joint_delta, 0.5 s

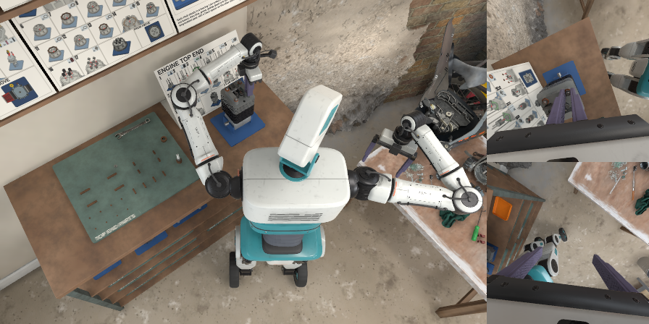R joints 74 109 -57 135 -63 105 -119, 196 -388 179, -18 10 -98, -50 -87 0, 128. L joints 115 26 -97 79 -69 99 -16, 501 133 260, 0 0 -100, -94 -34 0, 14. Torso joints 402. Base. Camera -430 190 1465, 45 -2 -89, -1 -100 2

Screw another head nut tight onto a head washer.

L500500500500500500512486 B500500500
